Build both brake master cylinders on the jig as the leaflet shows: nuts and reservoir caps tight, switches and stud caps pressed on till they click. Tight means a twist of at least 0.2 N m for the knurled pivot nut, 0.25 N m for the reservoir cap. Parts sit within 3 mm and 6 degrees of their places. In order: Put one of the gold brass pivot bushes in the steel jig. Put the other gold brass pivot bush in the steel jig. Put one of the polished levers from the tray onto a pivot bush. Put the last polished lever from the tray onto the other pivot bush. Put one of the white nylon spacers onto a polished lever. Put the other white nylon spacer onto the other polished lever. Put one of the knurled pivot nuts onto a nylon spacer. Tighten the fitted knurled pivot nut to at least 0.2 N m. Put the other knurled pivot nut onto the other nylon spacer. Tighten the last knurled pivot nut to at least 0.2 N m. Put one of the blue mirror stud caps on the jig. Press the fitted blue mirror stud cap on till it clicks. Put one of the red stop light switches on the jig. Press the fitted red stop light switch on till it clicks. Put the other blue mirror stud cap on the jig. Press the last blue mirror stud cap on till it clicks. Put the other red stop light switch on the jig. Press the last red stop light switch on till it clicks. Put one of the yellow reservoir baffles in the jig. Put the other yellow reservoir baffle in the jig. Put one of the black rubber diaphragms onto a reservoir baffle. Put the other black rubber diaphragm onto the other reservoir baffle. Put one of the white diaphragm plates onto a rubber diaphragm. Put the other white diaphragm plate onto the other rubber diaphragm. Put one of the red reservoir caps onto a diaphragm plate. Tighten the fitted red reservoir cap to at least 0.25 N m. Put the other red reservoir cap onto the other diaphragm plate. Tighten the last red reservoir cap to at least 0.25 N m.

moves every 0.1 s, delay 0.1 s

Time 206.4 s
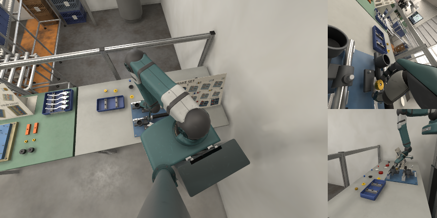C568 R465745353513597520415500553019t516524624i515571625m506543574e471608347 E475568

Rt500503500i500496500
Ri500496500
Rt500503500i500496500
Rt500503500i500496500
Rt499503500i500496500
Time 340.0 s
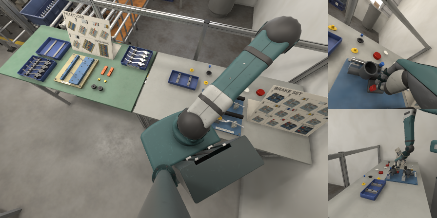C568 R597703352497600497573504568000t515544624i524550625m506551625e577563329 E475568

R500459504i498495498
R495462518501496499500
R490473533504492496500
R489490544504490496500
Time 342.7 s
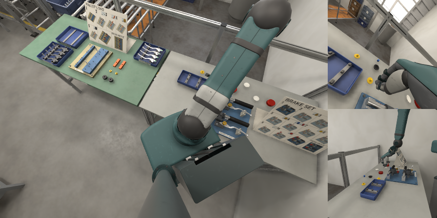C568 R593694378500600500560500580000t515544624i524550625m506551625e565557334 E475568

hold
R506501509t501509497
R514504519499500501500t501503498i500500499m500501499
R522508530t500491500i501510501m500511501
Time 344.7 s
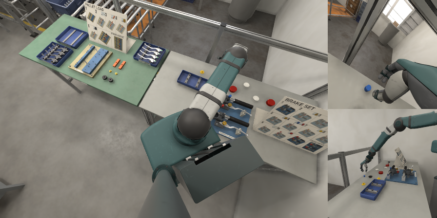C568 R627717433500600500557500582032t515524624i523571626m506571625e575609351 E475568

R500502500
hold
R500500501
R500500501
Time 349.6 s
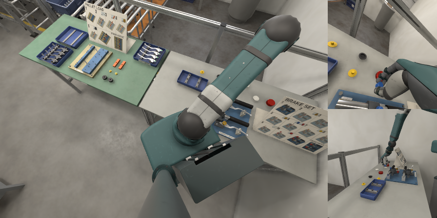C568 R619698371487599489573517566010t515532624i524556626m507559625e578563328 E475568

R493489449499507500500
R489491450500507499500
R486493449501508498500
R484495448502508497500
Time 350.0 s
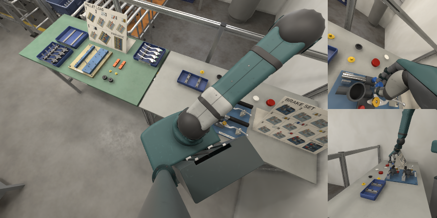C568 R614694350488599491580515558010t515532624i524556626m507559625e577554318 E475568

R483500449503509496500
R482505452503509495500
R484511460503507494500
R488517469503505493500t502507498
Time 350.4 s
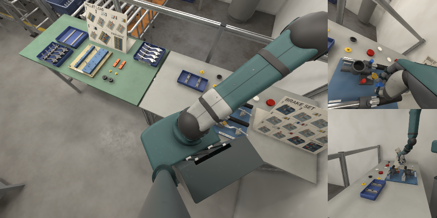C568 R606697329496600498588505547010t515532624i524556626m507559625e581554312 E475568

R494520482502503494500
R499519493501501497500
R501513498
R500507499
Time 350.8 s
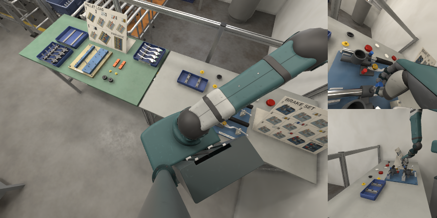C568 R605703326500600500589500546010t516532624i524556626m507558625e588562313 E475568

R500503499
hold
R500501500
hold
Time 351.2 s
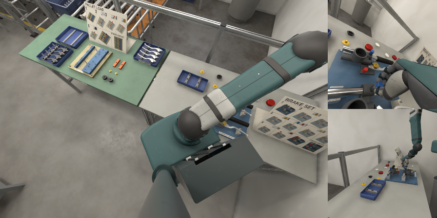C568 R605704326500600500589500546010t516532624i524556626m507558625e589563313 E475568

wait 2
R500501500
R500502500
R499503500
R499504500
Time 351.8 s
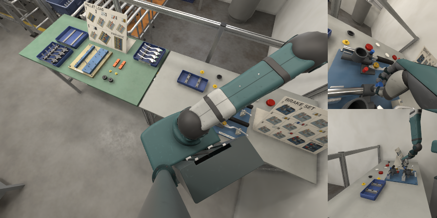C568 R605705326500600500589500546010t516532624i524556626m507558625e589564314 E475568

R500505500
R500505500
R500504500
R500503500
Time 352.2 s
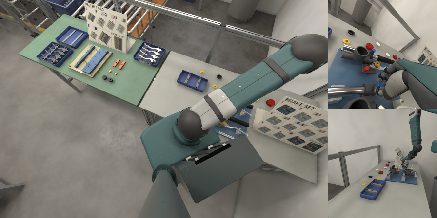C568 R605707326500600500589500546010t516532624i524556626m507558625e590566314 E475568

R499504500
R499505500
R500505500
R500503500
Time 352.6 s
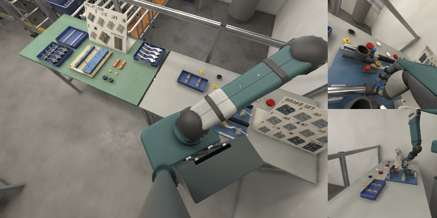C568 R605709326500600500589500546010t516532624i524556626m507559625e591568315 E475568

hold
R500501500
hold
Rt500507498i499497499m499496498
R500500500
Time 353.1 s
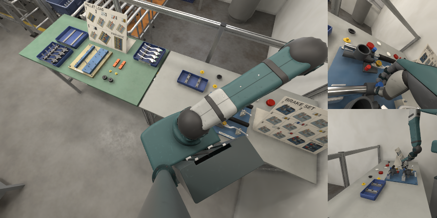C568 R605709326500600500589500546010t516532624i524556626m506558625e592569315 E475568

hold
hold
hold
hold
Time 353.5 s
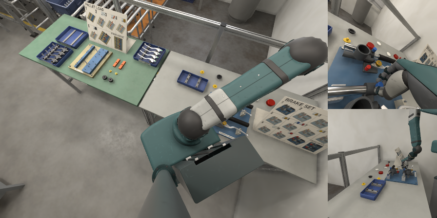C568 R605709326500600500589500546010t516532624i524556626m506558625e592569315 E475568

hold
Rt499504499i500497499m500498499
R499500500t500501500i500499500m500499500
Rt500498500i500502500m500502500
Rt500497500i500504500m500504500
Rt500494500i499509500m500506500
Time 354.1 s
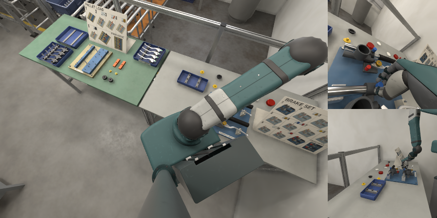C568 R605709326500600500589500546014t516530624i524558626m506560625e591569315 E475568

Ri500510499m500507500
Rt500498500i500506500m501504500
hold
R500499500
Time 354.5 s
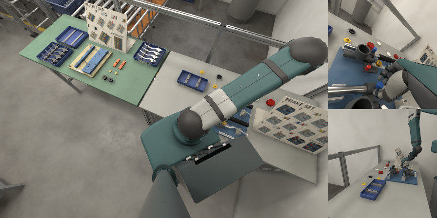C568 R605709326500600500589500546025t516526624i524567626m506566625e591569315 E475568

R501494500i500499500
R501489500
R500487499
R499489499
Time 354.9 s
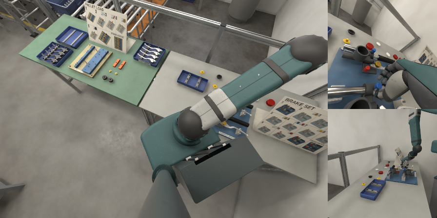C568 R605705326500600500589500546025t516527624i524566626m507566625e589565314 E475568

hold
hold
Rt500502500i500497500m500498500
Rt500505500i500494500m500495500
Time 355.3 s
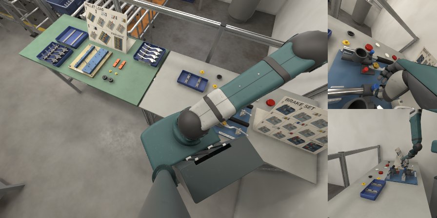C568 R605704326500600500589500546024t516527624i524566626m507566625e588563314 E475568

Ri500494500
Rt499505500i500494500m500495500
Rt499504500i500494500m500495500
Rt500504500i500494500m500495500
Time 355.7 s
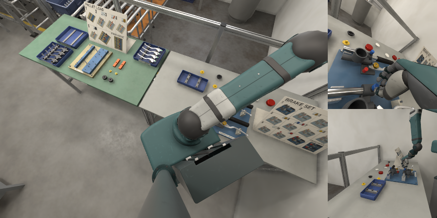C568 R605704326500600500589500546009t515534624i524557626m507559625e588563314 E475568

Rt500504500i500493499m500495500
Rt500505500i500494499m500495500
Rt500505500m500495500
Rt500505500m500496500
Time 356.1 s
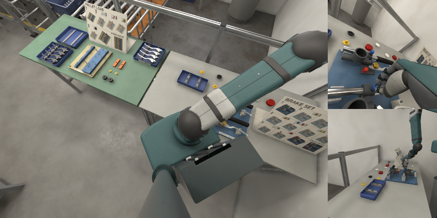C568 R605704326500600500589500546000t515539625i524551625m507553625e589563314 E475568

Rt500505500m500497500
R500502500t500504499i499498500m500498499
R500505500t501508497i499496499m499496498
R500507500t501511496i498494498m499494497
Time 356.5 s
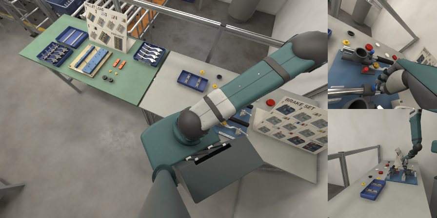C568 R605705326500600500589500546000t515542624i524550625m506550625e589564314 E475568

R501506500
R501505500t501506498i499496499m500498499
hold
R501500500
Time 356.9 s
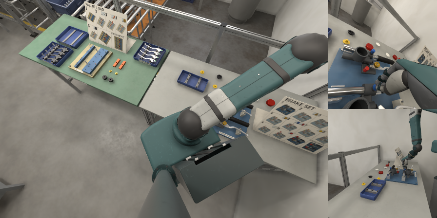C568 R605706326500600500589500546000t515541624i524549625m506549624e590565314 E475568

R500495500
R500493500t500508497m500498499
Ri499498499
Rt501508497m500497499
